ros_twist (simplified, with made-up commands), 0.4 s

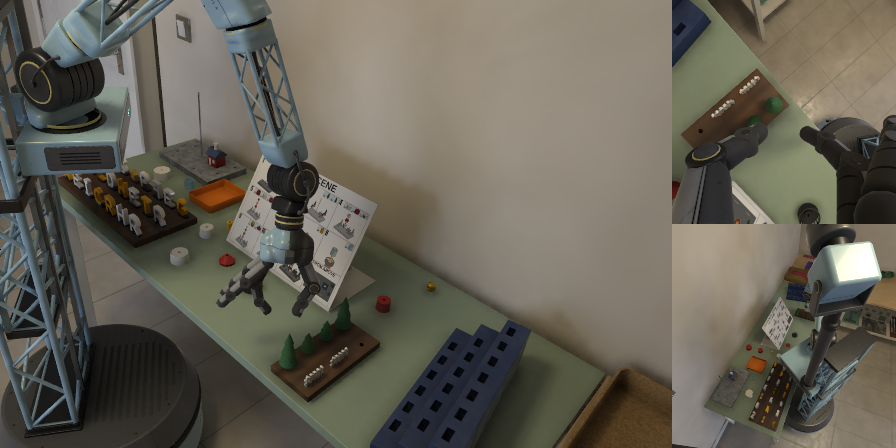R 498 -414 151, -11 -32 -94, -98 20 4, 43, tips 0 -34 176, 30 125 157, 0 32 178, -30 124 157. Base. Camera 331 -1312 951, 24 81 -54, 97 -24 8

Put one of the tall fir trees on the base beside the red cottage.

twist: {linear: {x: 0.021, y: -0.090, z: -0.069}, angular: {x: -0.01, y: 0.00, z: 0.01}}
gripper: {position: 0.042}
thumb: {thumb_x: 0.000, thumb_y: 0.000, thumb_z: 0.000}
index: {index_x: 0.000, index_y: 0.000, index_z: 0.000}
middle: {middle_x: 0.000, middle_y: 0.000, middle_z: 0.000}
ring: {ring_x: 0.000, ring_y: 0.000, ring_z: 0.000}
cmd_vel: {linear: {x: 0.000, y: 0.000}, angular: {z: 0.000}}
